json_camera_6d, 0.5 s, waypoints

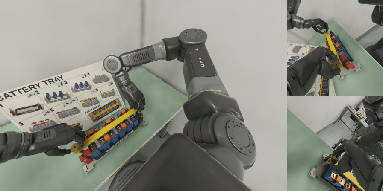R -36 51 494, -5 67 74, 77 50 -41, 23, tips 15 28 124, 24 66 125, 6 66 125, -10 40 61, -21 40 55. L -255 191 355, -4 67 74, -75 48 -47, 23, tips 15 -27 124, 24 -64 126, 7 -66 125, -10 -40 60, -21 -39 55. Base. Head -42 45. Camera 529, 4 -67 -74
{"right": {"position": [-0.036, 0.051, 0.494], "rotation": [0.641, -0.549, 0.537, 0.766, 0.498, -0.405], "gripper": 0.023, "thumb": [0.015, 0.028, 0.124], "index": [0.024, 0.066, 0.125], "middle": [0.006, 0.066, 0.125], "ring": [-0.010, 0.040, 0.061], "little": [-0.021, 0.040, 0.055]}, "left": {"position": [-0.255, 0.191, 0.355], "rotation": [0.665, 0.572, -0.480, -0.746, 0.476, -0.466], "gripper": 0.023, "thumb": [0.015, -0.027, 0.124], "index": [0.024, -0.064, 0.126], "middle": [0.007, -0.066, 0.125], "ring": [-0.010, -0.040, 0.060], "little": [-0.021, -0.039, 0.055]}, "base": [0.000, 0.000, 0.000], "head": [-0.732, 0.787]}

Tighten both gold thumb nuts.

{"right": {"position": [-0.035, 0.052, 0.494], "rotation": [0.932, -0.239, 0.273, 0.360, 0.702, -0.615], "gripper": 0.008, "thumb": [0.016, 0.038, 0.122], "index": [0.023, 0.061, 0.124], "middle": [0.006, 0.061, 0.124], "ring": [-0.010, 0.041, 0.057], "little": [-0.021, 0.040, 0.053]}, "left": {"position": [-0.255, 0.191, 0.355], "rotation": [0.248, 0.728, -0.640, -0.968, 0.155, -0.198], "gripper": 0.008, "thumb": [0.016, -0.039, 0.122], "index": [0.023, -0.058, 0.124], "middle": [0.006, -0.062, 0.124], "ring": [-0.010, -0.041, 0.058], "little": [-0.021, -0.040, 0.052]}, "base": [0.000, 0.000, 0.000], "head": [-0.729, 0.787]}
